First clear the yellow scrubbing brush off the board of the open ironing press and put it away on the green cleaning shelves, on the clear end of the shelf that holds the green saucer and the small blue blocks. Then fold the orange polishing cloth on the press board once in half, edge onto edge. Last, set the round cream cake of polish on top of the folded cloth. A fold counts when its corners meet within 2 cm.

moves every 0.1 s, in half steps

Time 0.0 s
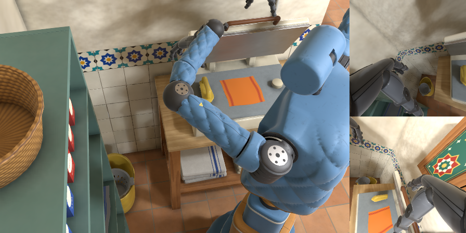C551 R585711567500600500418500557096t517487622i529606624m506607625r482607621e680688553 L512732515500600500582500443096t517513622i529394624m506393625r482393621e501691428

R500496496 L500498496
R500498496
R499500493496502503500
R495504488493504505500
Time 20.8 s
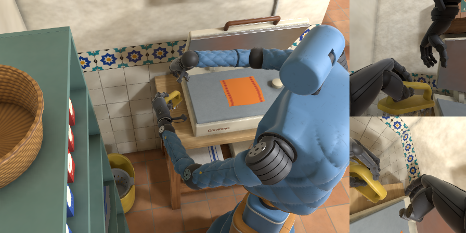C551 R507790553529593522426508567040t517518624i526575625m506575625r485575621e586752539 L488806530526551582563556445016t517470623i525440625m506435624r487443621e517776410

R594510541497514505500 L489474455500490500500
R598524525493518508500 L479462426500486500500
R598532514492522509500 L475452410500482500500
R598536509492522509500e586530526 L473448405500480500500t504480493i499512496m500506498
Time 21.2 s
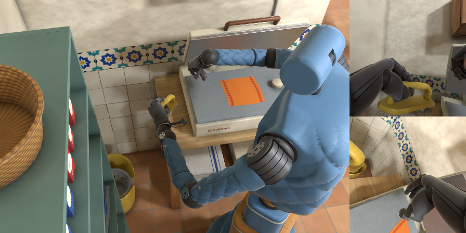C551 R528796558525596513436506576040t517518624i526575625m506575625r485575621e605760548 L482798514516552584569555453016t517470623i525440625m506435624r487443621e515779393

R598540509495522509500 L473448405503480499500t504477492i499513495m500507497
R599540512495522509500 L472448406503480499500t504475491i499515495m500508497
R599538512492522509500 L474448407500480500500t504476491i499515494
R599538512492524509500 L474448407500480500500e503486421
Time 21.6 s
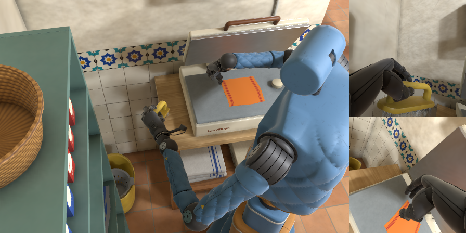C551 R549805561520598505449506586040t517518624i526575625m506575625r485575621e627766552 L476787494503552586575555464015t517469623i525439625m506435625r487443621e516779373

R599538512492524509500 L472450406500480500500e506482425
R598538509492522509500 L472450406502480501500e509480427
R598538509494522510500 L472450406502480501500
R600540510494522510500 L472450406500480500500
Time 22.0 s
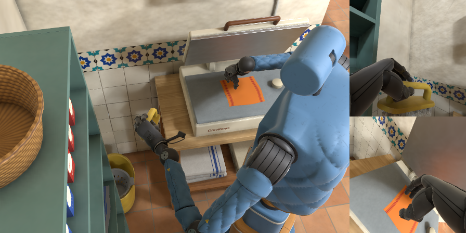C551 R570814563512599497464507593040t517518624i526575625m506575625r485575621e649765552 L469777474490551585580555476015t517469623i525439625m506435625r487443621e518774356

R599538512494522510500e594464500 L472450406500478500500
R593544514493520508500e584458502 L472450406500478500500
R584556518493518508500 L471450408500480500500
R566570521496516507500 L471450408500480500500
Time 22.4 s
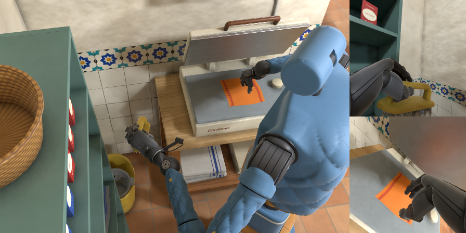C551 R589826566504600491477510597040t517518624i526575625m506575625r485575621e668757552 L462766453477552582583555489015t517469623i525439625m506435625r487443621e521766341

R544578527497510505500 L471450405500478500500
R524574527499506502500 L467452408500480500500e516446443
R509560521 L461456411500482500500e512444450
R500538512 L448462418502482501500e508452461
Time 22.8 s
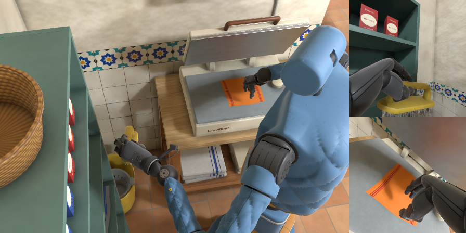C551 R593841571503599490481510598040t517518624i526575625m506575625r485575621e670760549 L454757434465552578583555501015t517469623i525439625m506435625r487443621e525755328

R500514504 L435472429502484501500
L423480441500488500500
L418488454
L416494466500496500500
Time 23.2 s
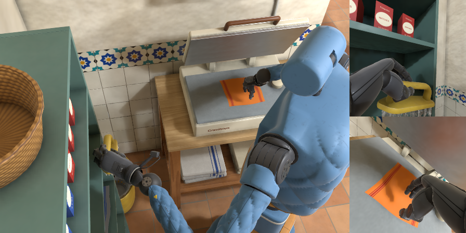C551 R593842572503600490481510598040t517518624i526575625m506575625r485575621e670761548 L436754422460552576583555507015t517469623i525439625m506435625r487443621e523747325

L415500475
L415502480
L417504481
L425504483
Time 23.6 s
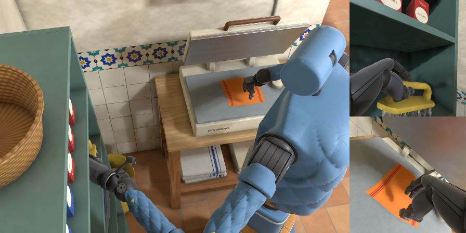C551 R592842572503600490481510598040t517518624i526575625m506575625r485575621e670761548 L417755418459552575583555507015t517469623i525439625m506435625r487443621e515745330

L438502488
L461500492
L486498497
hold
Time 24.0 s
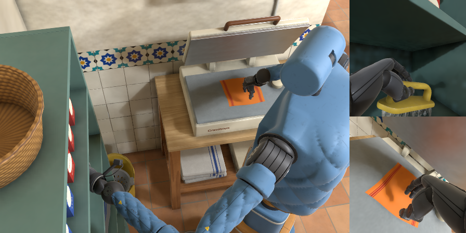C551 R593842572503600491481510598040t517518624i526575625m506575625r485575621e670761548 L410756417459552575583555507015t517469623i525439625m506435625r487443621e510744335

hold
hold
hold
hold
R502500501
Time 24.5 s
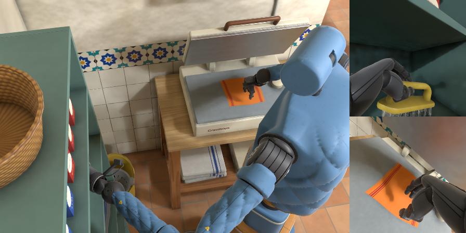C551 R593842572503600490481510598040t517518624i526575625m506575625r485575621e670761548 L410756417459552575583555507015t517469623i525439625m506435625r487443621e510744335

L504496500
hold
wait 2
L503500499
L503504499
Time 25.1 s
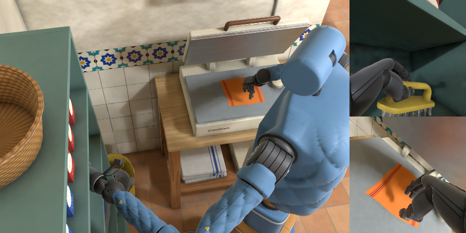C551 R593842572503600490481510598040t517518624i526575625m506575625r485575621e670761548 L410756417459552575583555507015t517469623i525439625m506435625r487443621e510744335

L504508497
L504508497
L503508499
L503510499
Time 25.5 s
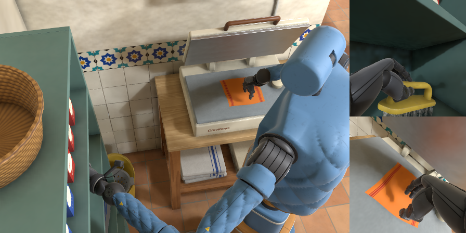C551 R593842572503600490481510598040t517518624i526575625m506575625r485575621e670761548 L410758417459551575583555507015t517469623i525439625m506435625r487443621e511746335

L503510499
L504510500
L504510500
L503510499m500509496
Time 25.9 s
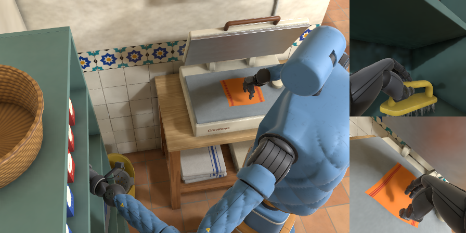C551 R593842572503600490481510598040t517518624i526575625m506575625r485575621e670761548 L410760417459551576583555508015t518469623i525439625m506435625r487443621e511748336

L503496499
hold
hold
hold
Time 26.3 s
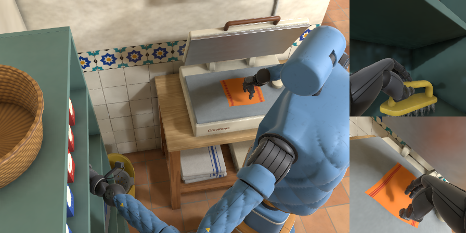C551 R593842572503600490481510598040t517518624i526575625m506575625r485575621e670761548 L410760417459551575583555508015t518469623i525439625m506435625r487443621e511748336

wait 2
L503498499t502485495i499510497m500506497
Lt500496499i500502499m500501499
Lt500501500i500499500m500499500r500499500
Lt500501500i500499500m500498500r500498500
